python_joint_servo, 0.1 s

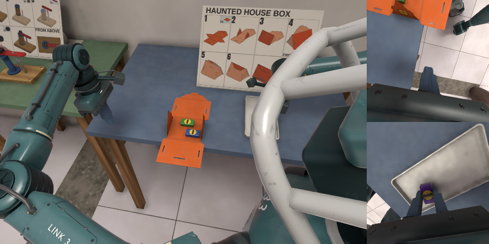R joints 106 51 -114 112 -85 76 19, 425 -221 23, 0 0 -100, 63 -77 0, 25. L joints 94 41 -81 70 99 -102 -91, 543 259 129, -9 -14 -99, -84 54 0, 0. Torso joints 256. Base. Camera 30 216 627, 63 -22 -74, -37 -93 -3
right.servo_j([1.857, 0.890, -1.992, 1.955, -1.477, 1.320, 0.330])
right.gripper.move(0.025)
left.servo_j([1.647, 0.713, -1.420, 1.228, 1.731, -1.784, -1.585])
left.gripper.move(0.000)
torso.move(0.256)
base.move(0.000, 0.000, 0.000)

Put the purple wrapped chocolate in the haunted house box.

right.servo_j([1.892, 0.887, -1.962, 1.952, -1.434, 1.366, 0.326])
right.gripper.move(0.017)
